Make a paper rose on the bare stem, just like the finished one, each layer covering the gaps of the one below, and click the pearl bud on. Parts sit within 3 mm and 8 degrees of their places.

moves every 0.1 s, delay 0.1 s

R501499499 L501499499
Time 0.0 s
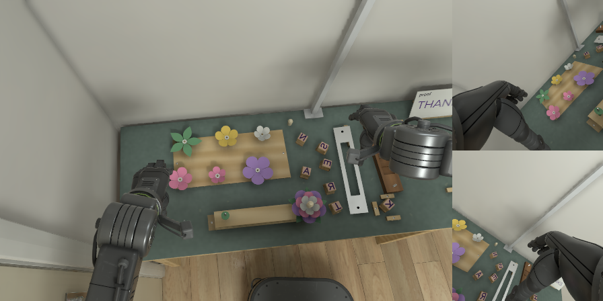C568 R566658320500600500503500600081t513490603i518589604m503589605r489590602l476588586e641612278 L469665293500600500497500400081t513510603i518411604m503410605r489410602l476412586e459633197

Rm500499500
Ri498500500m500484499r500491501l500498501
Ri496500500m500463488r500464495l502480506
Ri496500500m501453468r502447473l505455497
Ri497500500m502465463r502457456l506449473
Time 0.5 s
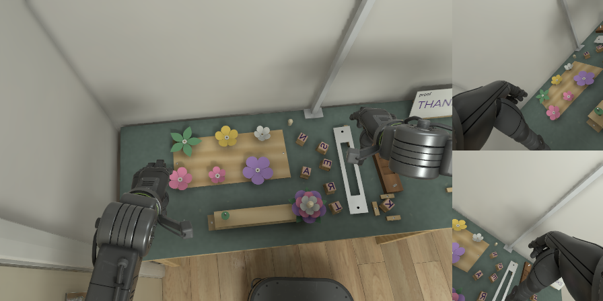C568 R566658320500600499503501600073t513490603i515589604m503561599r489565601l477575591e641612278 L469665293500600500497500400081t513510603i518411604m503410605r489410602l476412586e458633197

Rm501485474l503469461
Rl502490471
Rm500499495l500500487
Rm500500496r500501496l501500495
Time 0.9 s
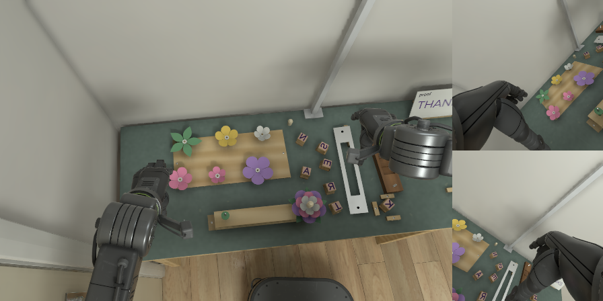C568 R566658320500600500503500600061t513489603i513589604m505537566r491533559l482533554e640612278 L469665293500600500497500400081t513510603i518411604m503410605r489410602l476412586e458633197

L506497498500499500500
L512493497500498500500
L523488495500495500500
Rr500500499 L533482494500492500500
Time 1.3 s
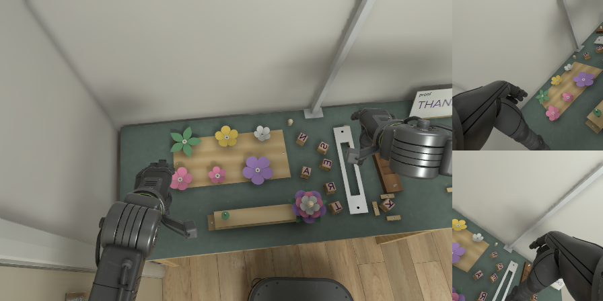C568 R566658320500600499503501600061t513489603i513589604m505537563r491534556l482533550e640612278 L471664293500600500499500400081t513510603i518411604m503410605r489410602l476412586e459632197

L542478492500490500500
L549476490501489500500
L553476490500488500500e516468505
L556475492500487500500e522460508
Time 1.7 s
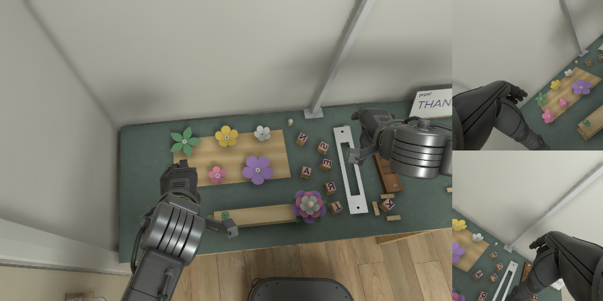C568 R566658320500600499503501600061t513489603i513589604m505537563r491534556l482533550e640612278 L485657290500600500511500401081t513510603i518411604m503410605r489410602l476412586e461626197

L555476493500488499500e527456509
L553479493500489499500e527461509
L546485492500491499500e520472511
R501500498 L539491493500493499500e515479511
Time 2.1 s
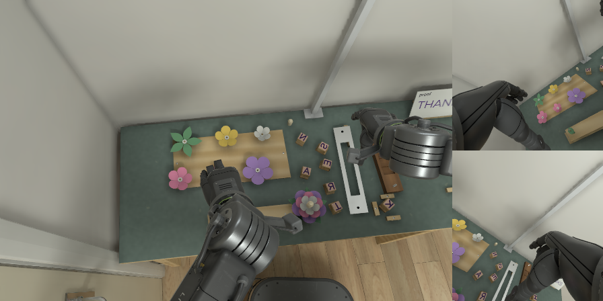C568 R566658320500600499503501600061t513489603i513589604m505537563r491534556l482533550e640612278 L503650288499600500525500403081t513510603i518411604m503410605r489410602l476412586e470612199

L528496494501494499500e510486509
L518501496e504493508
L510503496500498499500e499499506
hold
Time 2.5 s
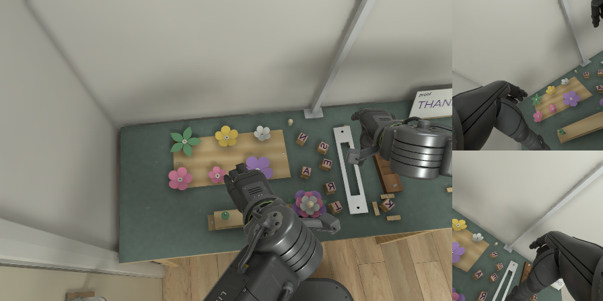C568 R566659320500600500503500600061t513489603i513589604m505537563r491534556l482533550e640612278 L513649286499600501531501405081t513510603i518411604m503410605r489410602l476412586e475606202

hold
hold
hold
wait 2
L502498498
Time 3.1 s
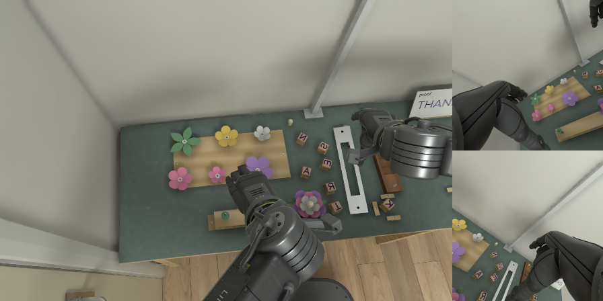C568 R566659320500600500503500600061t513489603i513589604m505537563r491534556l482533550e640612278 L513649286500600500532500405081t513510603i518411604m503410605r489410602l476412586e474606203

hold
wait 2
L502499499
B501501504
B503503514
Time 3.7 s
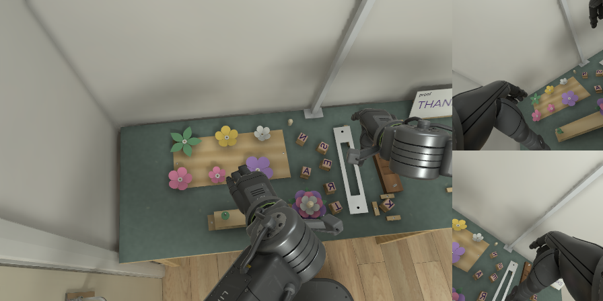C568 R566659320500600500503500600061t513489603i513589604m505537563r491534556l482533550e640612278 L513649286500600500532500405081t513510603i518411604m503410605r489410602l476412586e474606203

B506506529
B508510543
B511513555
B512516565
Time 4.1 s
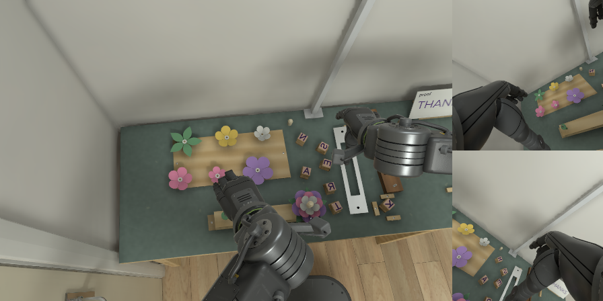C568 R556658321500600500496500600061t513489603i513589604m505537563r491534556l482533550e632612284 L506649283500600500539500408081t513510603i518411604m503410605r489410602l476412586e472606198

B514517572
B514518577
B515518578
B514518576
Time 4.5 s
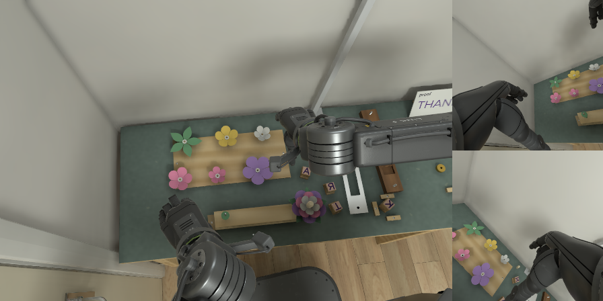C568 R525659319500600499476501597061t513489603i513589604m505537563r491534556l482533550e608612299 L484649272500600500556500417081t513510603i518411604m503410605r489410602l476412586e468606182

B513517570
B512515563
B510512553
B508509540
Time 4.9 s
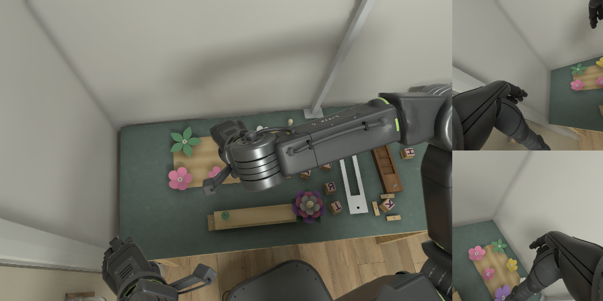C568 R495659311500600500457501590061t513489603i513589604m505537563r491534556l482533550e581612308 L464649257500600500572500430081t513510603i518411604m503410605r489410602l476412586e468606165

B505506525
B503503511
hold
hold
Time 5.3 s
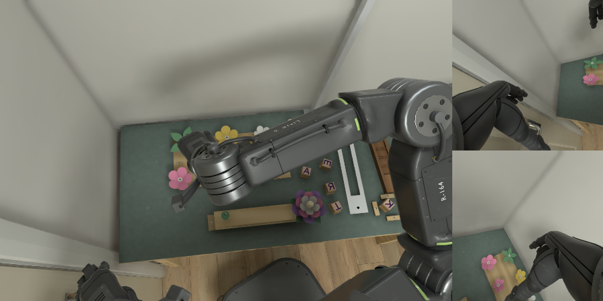C568 R484659306500600500449501586061t513489603i513589604m505537563r491534556l482533550e569612310 L457649249500600500577500437081t513510603i518411604m503410605r489410602l476412586e469606159

hold
hold
hold
R499503505t500505501i500495501e500498498
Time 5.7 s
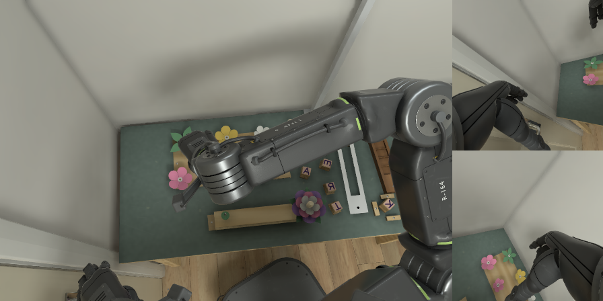C568 R484658307500600500449500586061t513489603i513589604m505537563r491534556l482533550e569612310 L458649250500600500577500437081t513510603i518411604m503410605r489410602l476412586e468606159

R498507512500499500500t500511501i500490501e500496497
R494515523t500508501i500492501e499496496
R491523532500498500500t500506500i500494500e496503501
R488530539500498501500t500503500i500498500e493513508
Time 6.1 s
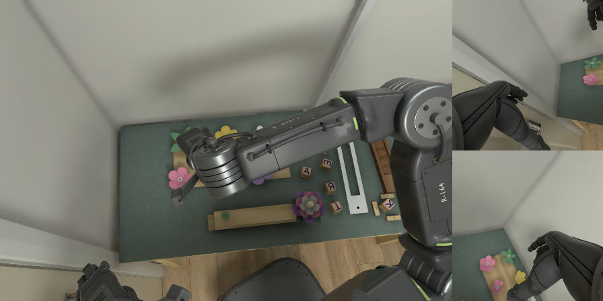C568 R483661310501600499449501586047t513498605i513580605m505537563r491534556l482533550e569611310 L458649250500600500577500437081t513510603i518411604m503410605r489410602l476412586e468606159

R487535542500497501500t500510501i500490501m500500499r500500499l500500499e492522514
R488539542501497501500t500502500i500498500r500501500l500501500e491531519
R488541542501497501500t500507500i500492500r500500499l500500499
R488544542501497501500t500498499i500503499r500500501l500500501
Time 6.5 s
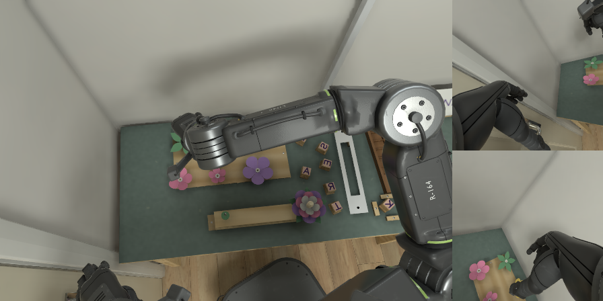C568 R478672324501600499446501584037t513505605i513573606m505537562r492534555l482533550e566617313 L457649250500600500577500437081t513510603i518411604m503410605r489410602l476412586e468606159

R487546543501497501500i500503500m500500501
R488549540501497500500
R490552537501497501500
R491554531501497501500r500500499e485536507
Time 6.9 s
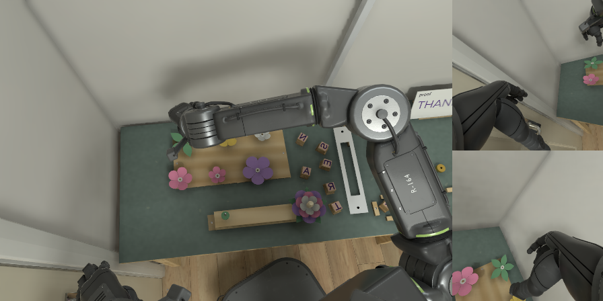C568 R474688338501600499443501582040t513504604i513575605m505537563r492534556l482533550e562630319 L458649250500600500577500437081t513510603i518411604m503410605r489410602l476412586e468606159

R491556527501497501500
R492556523501497501500
R493556520500497501500
R495554517500497501500e489546502
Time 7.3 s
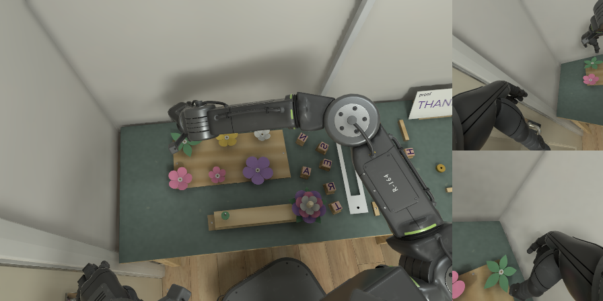C568 R470707348501600499440501580041t513503604i513576606m505537563r492534555l482533551e557643321 L458649250500600500577500437081t513510603i518411604m503410605r489410602l476412586e468606159

R496550513e490542499
R498543508501498501500e493536499
R500535503e494525498
R501524501
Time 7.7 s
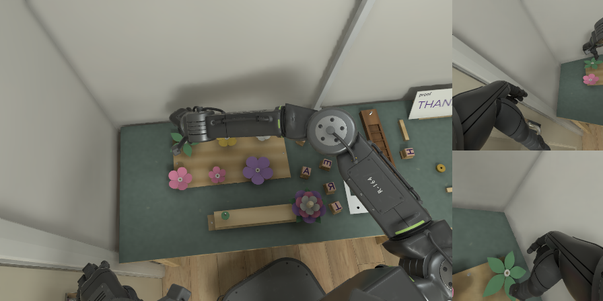C568 R468724354501600499438501578041t513503604i513576606m505537563r492534555l482533551e554657321 L458649250500600500577500437081t513510603i518411604m503410605r489410602l476412586e468606159

R502516500
R501507500
hold
hold
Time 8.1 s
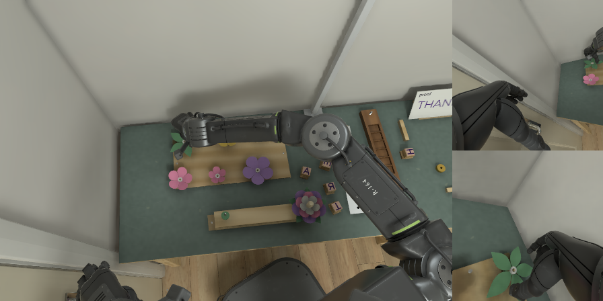C568 R468731354500600500437500578041t513503604i513576606m505537563r492534555l482533551e553661321 L458649250500600500577500437081t513510603i518411604m503410605r489410602l476412586e468606159

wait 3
R502499499
R503499499
hold
hold
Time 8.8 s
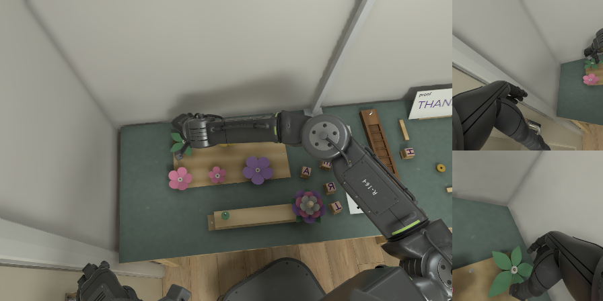C568 R468732354500600500437500578041t513503604i513576606m505537563r492534555l482533551e553661321 L458649250500600500577500437081t513510603i518411604m503410605r489410602l476412586e468606159

hold
R504504501
R506509502500499500500
R506514502
R504515500
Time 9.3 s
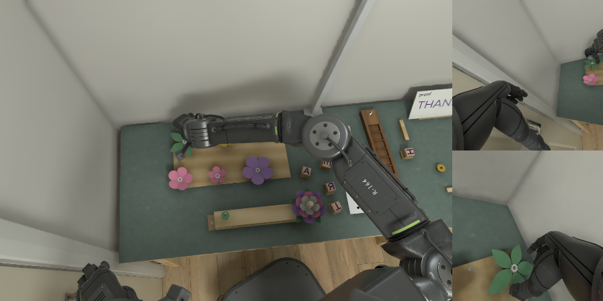C568 R469733354500600500437500578041t513503604i513576606m505537563r492534555l482533551e553662321 L458649250500600500577500437081t513510603i518411604m503410605r489410602l476412586e468606159

R502513499
R502510499
hold
hold
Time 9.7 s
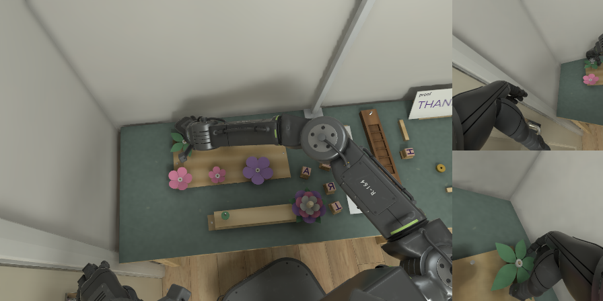C568 R470738354500600500437500577041t513503604i513576606m505537563r492534555l482533551e553665321 L458649250500600500577500437081t513510603i518411604m503410605r489410602l476412586e468606159

hold
Rt500504501i500498500
Rt500510501i500492500
Rt500512500i500489500
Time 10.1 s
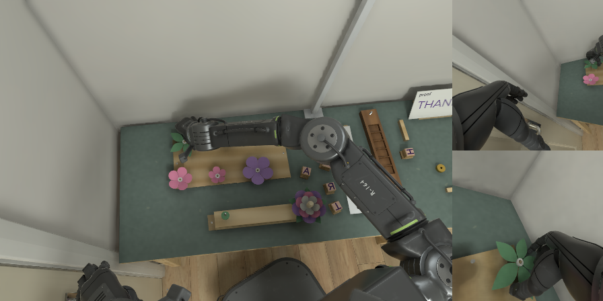C568 R470738354500600500437500577038t513505605i513574606m505537563r492534555l482533551e553665321 L458649250500600500577500437081t513510603i518411604m503410605r489410602l476412586e468606159

Rt500501500i500496500
Rt500500499i500499500m500500498r500500499l500500499
Rm501500497r500500498l500500498
Rt500504500i500497500
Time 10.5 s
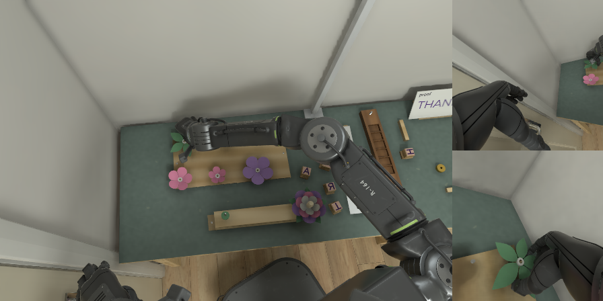C568 R470738354500600500437500577031t513510604i513569606m505537562r492534555l482533550e553665321 L458649250500600500577500437081t513510603i518411604m503410605r489410602l476412586e468606159

Rt500504500i500496500m500500498r500500498l501500498
Rt500504500m500500498r500501498
Rt500504500i500496500l500501498
hold
Rt500504500
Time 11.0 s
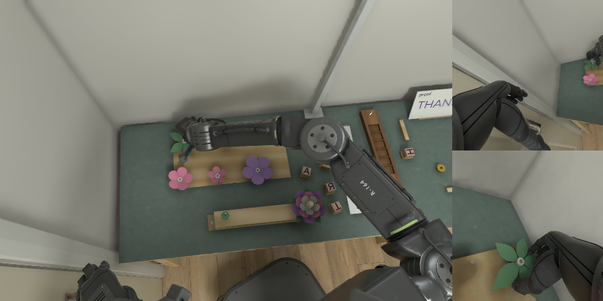C568 R470738354500600500437500577028t513511604i513567606m505537558r492534552l482534547e553665321 L458649250500600500577500437081t513510603i518411604m503410605r489410602l476412586e468606159

Ri500496500
R501498499
R501496499
R501493499
R501491500
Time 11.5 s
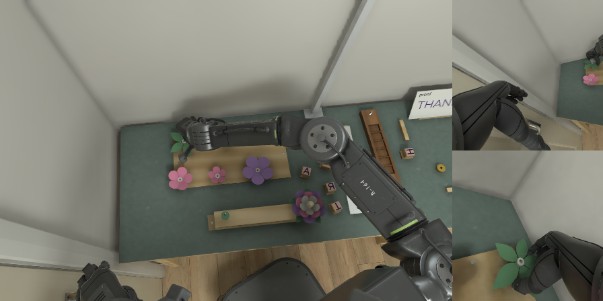C568 R470738354500600500437500577028t513511605i512567606m505537558r492534552l482534547e553665321 L458649250500600500577500437081t513510603i518411604m503410605r489410602l476412586e468606159

R501486500
R501483500
R502481500
R502483499
